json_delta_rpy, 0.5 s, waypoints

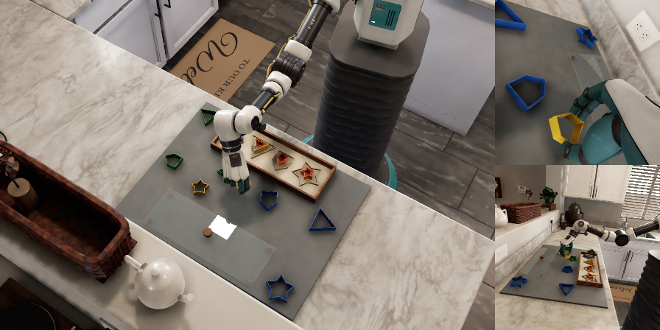R 658 -278 94, 0 0 -100, 83 56 0, 36, tips 15 19 124, 24 70 125, 7 70 126, -10 43 57, -22 42 51. Base. Camera 1495 48 1642, -50 -18 -85, -35 94 1

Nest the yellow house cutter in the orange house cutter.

{"arm": {"rotation": {"roll": 0.3, "pitch": -0.3, "yaw": 0.6}, "grip": 0.21, "thumb": {"thumb_x": 1.1, "thumb_y": 11.7, "thumb_z": -2.1}, "index": {"index_x": -0.7, "index_y": -5.5, "index_z": -1.0}, "middle": {"middle_x": -0.2, "middle_y": -4.6, "middle_z": -1.5}, "ring": {"ring_x": -0.1, "ring_y": -0.4, "ring_z": -0.1}, "little": {"little_x": 0.7, "little_y": -0.9, "little_z": 0.4}}, "base": {"forward": -41.8, "left": 69.7, "turn_left": 0.1}}
